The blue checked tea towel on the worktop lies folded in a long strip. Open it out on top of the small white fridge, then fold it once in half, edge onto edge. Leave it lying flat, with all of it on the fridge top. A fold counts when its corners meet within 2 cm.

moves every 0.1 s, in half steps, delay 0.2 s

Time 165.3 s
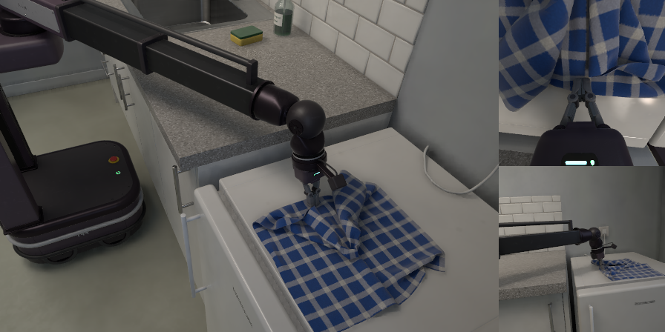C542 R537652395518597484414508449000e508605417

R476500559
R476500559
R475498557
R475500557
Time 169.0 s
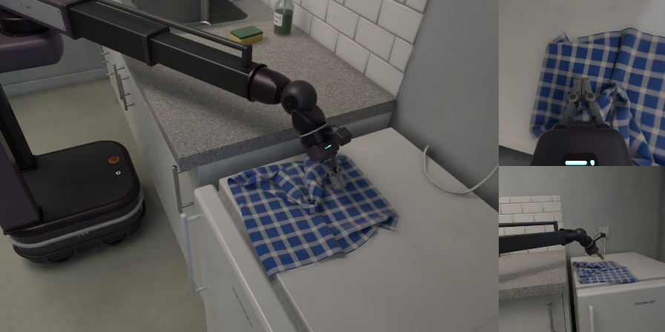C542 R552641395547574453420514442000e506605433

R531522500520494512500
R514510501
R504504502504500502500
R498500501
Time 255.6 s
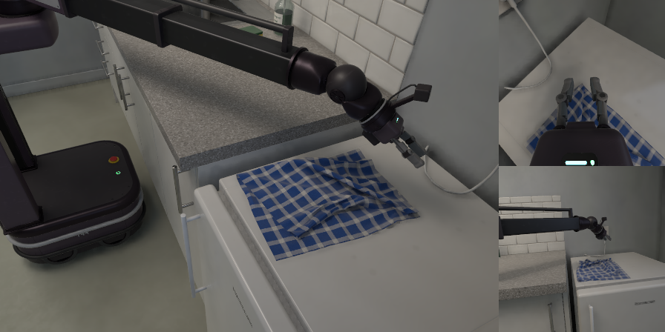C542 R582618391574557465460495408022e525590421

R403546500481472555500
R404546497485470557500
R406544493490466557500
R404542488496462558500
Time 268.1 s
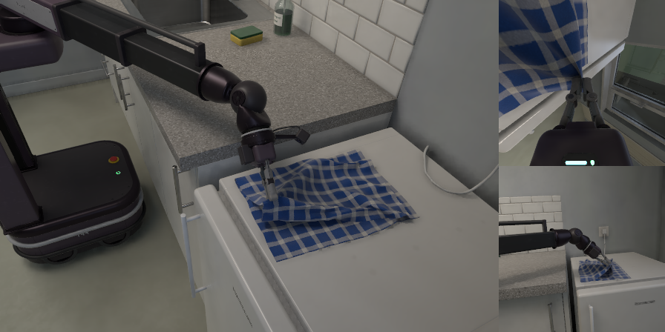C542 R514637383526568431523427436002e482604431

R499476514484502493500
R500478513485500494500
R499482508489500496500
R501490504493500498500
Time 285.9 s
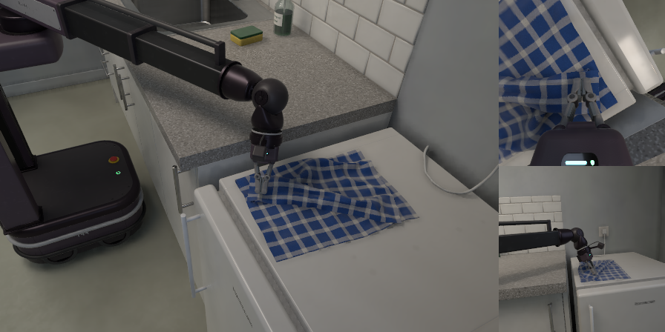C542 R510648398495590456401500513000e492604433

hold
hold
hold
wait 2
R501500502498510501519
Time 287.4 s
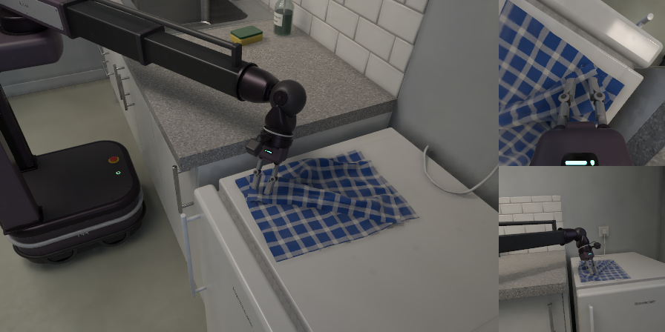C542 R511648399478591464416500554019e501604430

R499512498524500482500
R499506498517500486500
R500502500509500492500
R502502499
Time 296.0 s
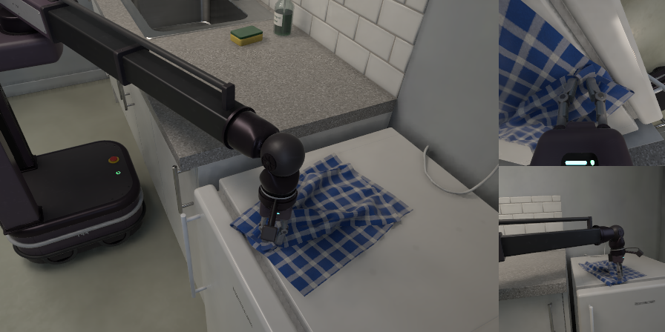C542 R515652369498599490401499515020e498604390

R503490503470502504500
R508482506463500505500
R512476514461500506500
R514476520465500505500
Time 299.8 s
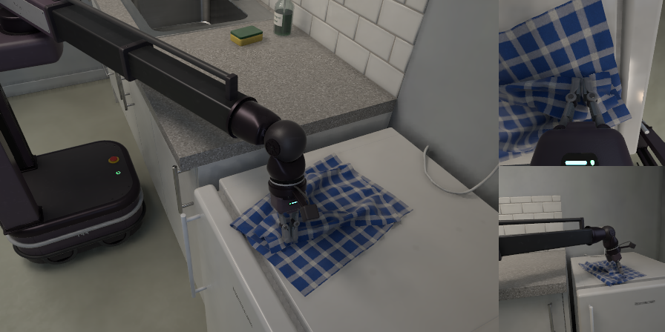C542 R523650368511595471407499463002e499604399

R502496499495500497500
R503492497488500495500
R506488495484498493500
R511486488481494493500
R515488480484492493500
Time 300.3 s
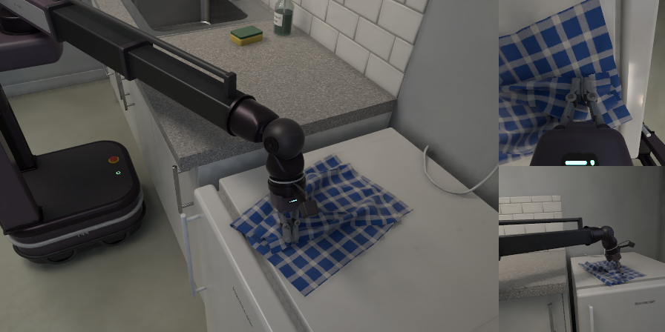C542 R524649368514593465407500462002e498604400

R516490479488492495500
R515494480492492496500
R511496485
hold
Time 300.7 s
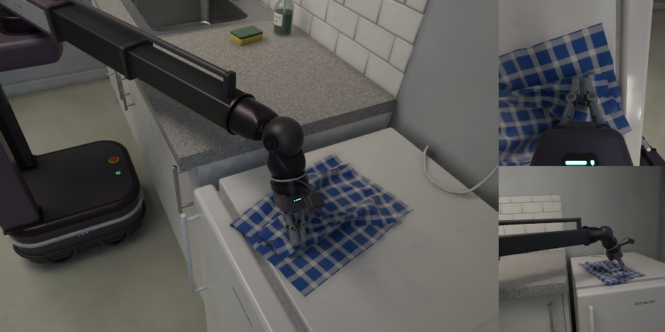C542 R527647364520588457409500457002e498604401

R502500499500498500500
hold
hold
hold
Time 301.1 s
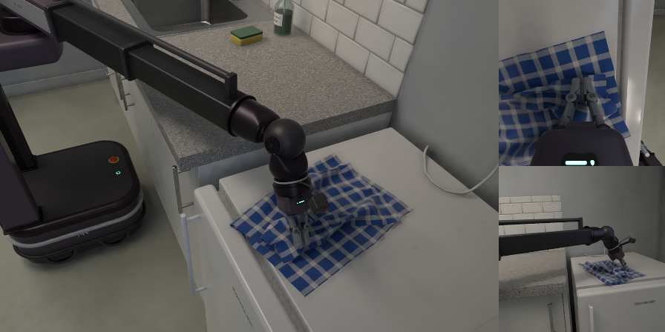C542 R528647363521587456410500455002e498604400

hold
R502494496495500497500
R505488491488498495500
R509480482481494490500
R512476477477492488500
R514476470480492488500
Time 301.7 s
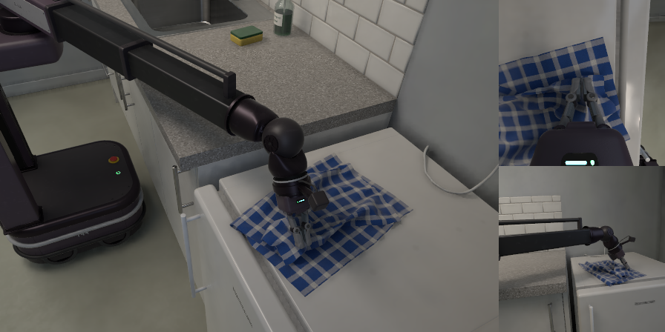C542 R529645361524584452411500454002e498604400

R517478465482492491500
R519482463486492493500
R520486465491490495500
R518490472495492497500
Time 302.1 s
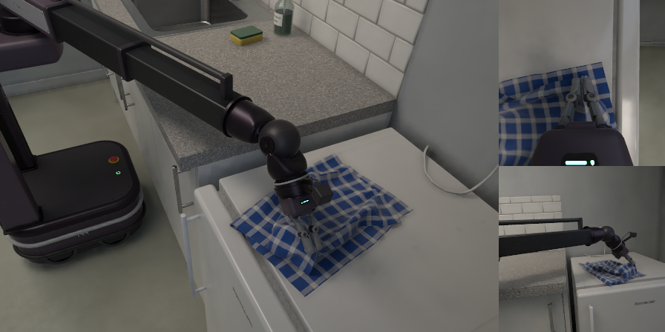C542 R532640354534574442414500449002e496604399

R513494479497494497500
R507498489
hold
R500500500
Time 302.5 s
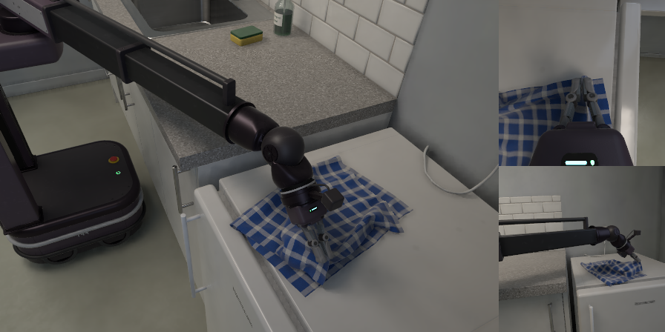C542 R535639349539571441417500445002e498604394

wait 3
R495496497497502500500
R489490493495502497500
R484486490491502495500
R479484487489504493500
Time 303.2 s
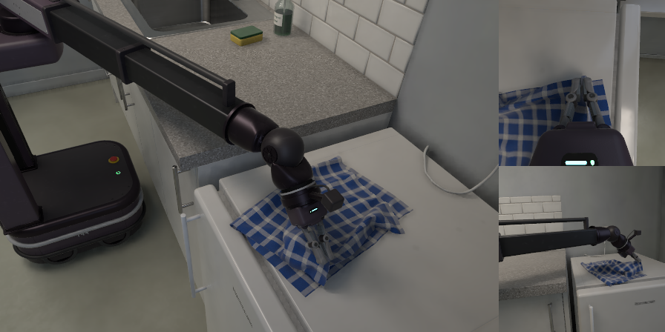C542 R535639348539571441416500445002e497604394

R480486488489504493500
R485488492492502496500
R495494497496502498500
hold
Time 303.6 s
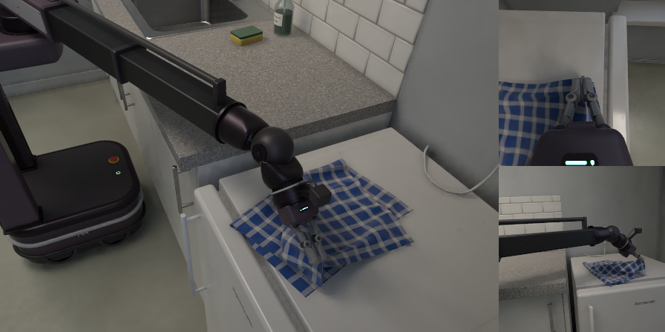C542 R531636346540565435415500447002e493604394

hold
hold
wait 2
R500508500e497510500
R500524500e497526500
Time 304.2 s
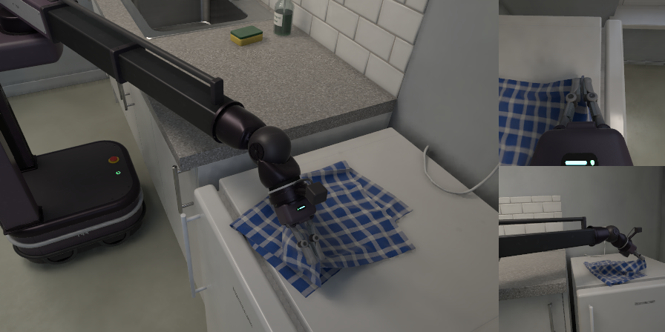C542 R530635346540563434415500448002e492604394

R500538500e497538500
R500540500e498540501
R500528500e498530501
R500512500e500514500
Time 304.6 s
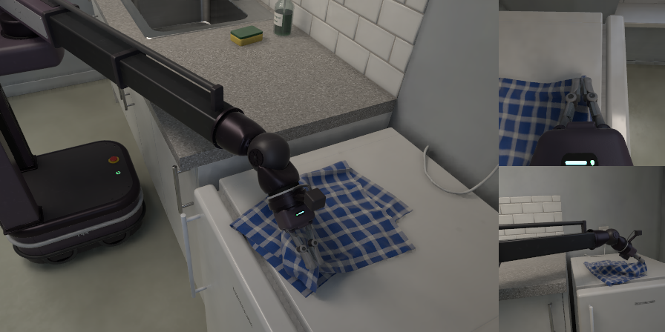C542 R530639345540563434415500448002e492608394

hold
hold
hold
R504504505503498500500
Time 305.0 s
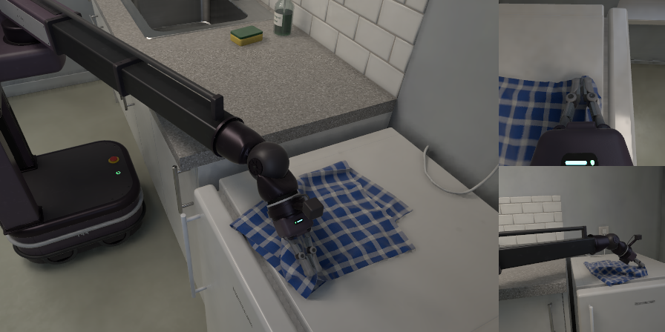C542 R530643345540563434415499448002e492612394

R508508506504498502500
R513512510508498504500
R516516513512496505500
R515520511515496508500
R513522510516496510500
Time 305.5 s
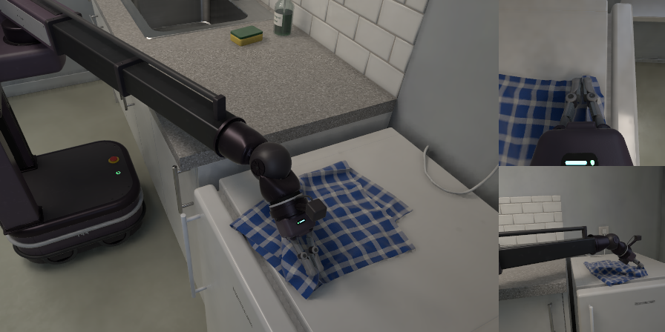C542 R532645347540566436415500447002e494613394

R509520508513498510500
R505514506511498507500
R503508503
hold
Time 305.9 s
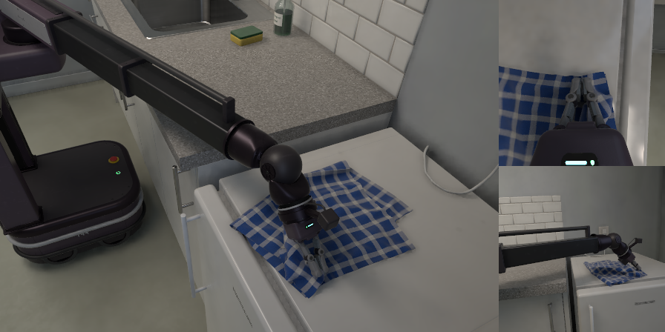C542 R535649349537575444416500445002e498612392

R500500500
hold
hold
R495498497
R491498495501502502500
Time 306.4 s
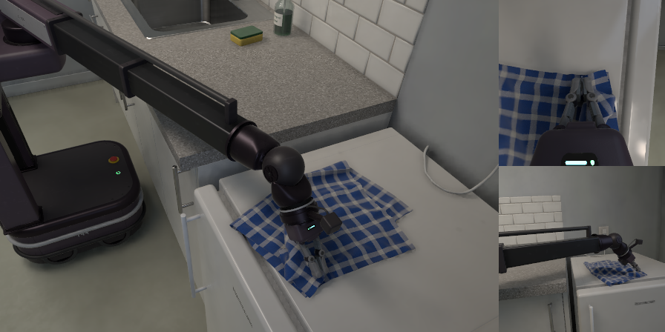C542 R535650349536576447417501445002e498612392

R484500490501504502500
R481500487
R479500487498502501500
R480500488498504501500
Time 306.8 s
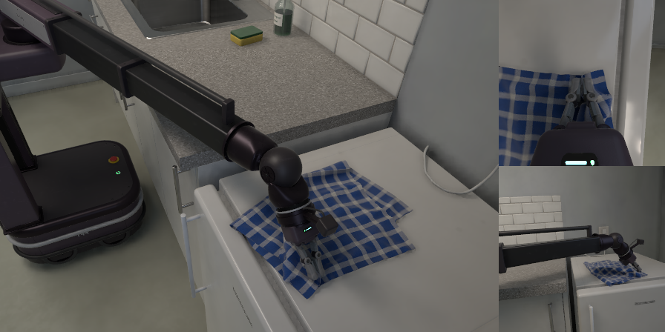C542 R533650348535577446416500446002e497612391

R485500492
R489500493500502500500
R493500495
hold
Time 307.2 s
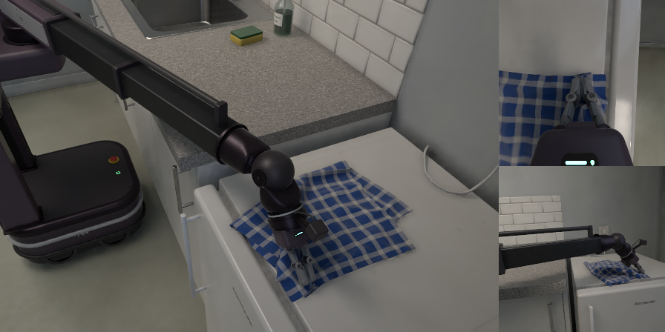C542 R529650345533577445415500448002e494612389

hold
hold
R500504500
R500512500e500512500
R500520500e500520500
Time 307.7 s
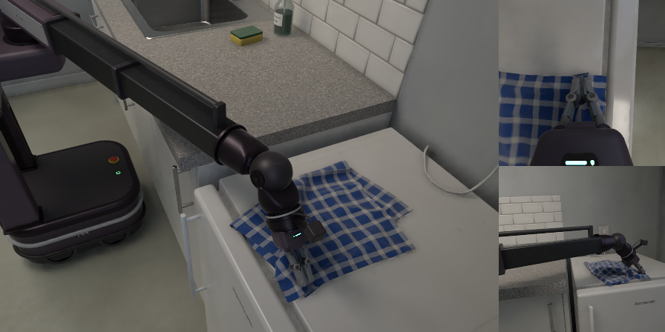C542 R528650345533577445415500448002e493612388

R500518500e500518500
hold
hold
R503506497
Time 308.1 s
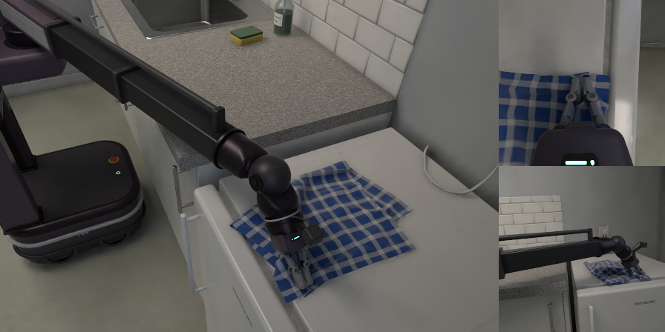C542 R528652345534576444415500448002e493616388

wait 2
R506506501
R510506502503500500515
R514506504503500500507
R515506506503500500514
R514508504
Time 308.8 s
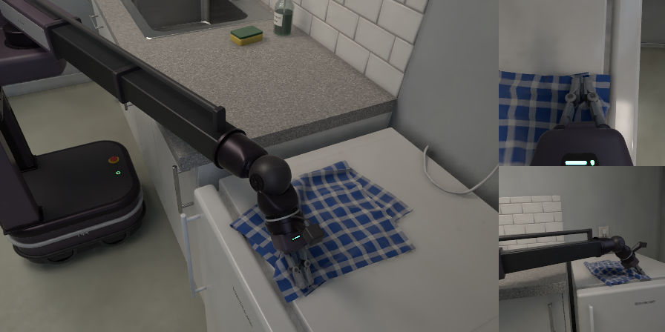C542 R528652345534576444415500448006e494616389

R514508504504500502516
R513508503
R511508504504500502510
R512508505
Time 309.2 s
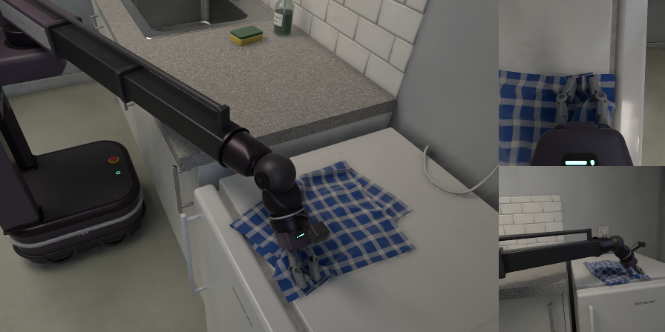C542 R530652346533576445415500448024e495616390

R511508504504500502507
hold
R504504502502500499500
R503490503491500492496
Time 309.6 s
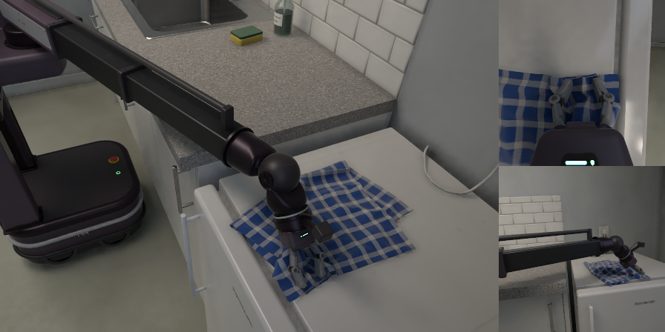C542 R532653347533577445415499448038e497616390

R501476507481500487500
R499476506485500489490
hold
R500498497500500500506
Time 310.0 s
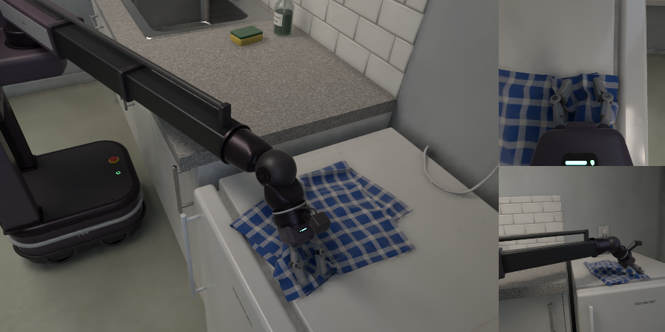C542 R532650348537570439415499448035e495616393

R500498500500500500500
hold
hold
hold
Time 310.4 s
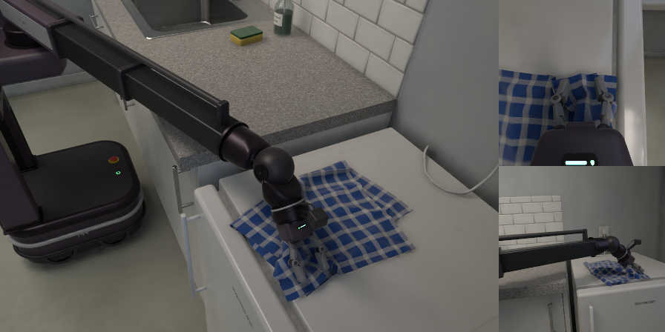C542 R532649348538569438415500448038e495615394

R500496500
R500486500e500486500
R500470500e500470500
R500454500e498460501
R500442500e498454504
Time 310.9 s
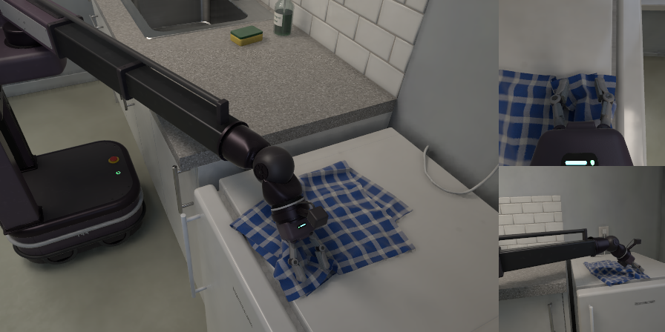C542 R532648348538569438415500448039e495614395

R500440500e498454504
R500446500e498456501
R500448500e500456500
R500450500e500456500
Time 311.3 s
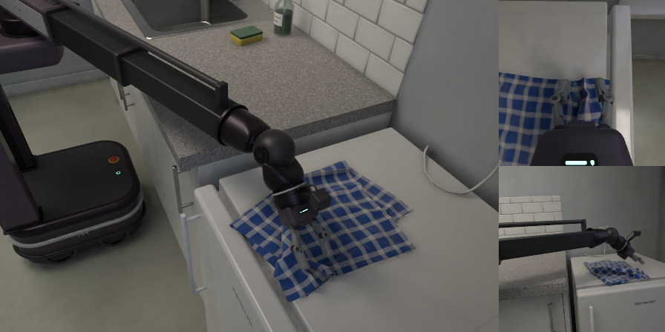C542 R532638348538568437415500448039e494605395

R500452500e502456499
R500462500e502458496
hold
hold
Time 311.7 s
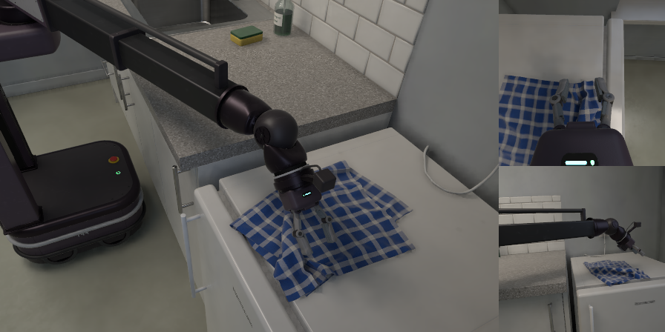C542 R532628348538568437415500448039e494595395

hold
hold
hold
R504502505511512488480
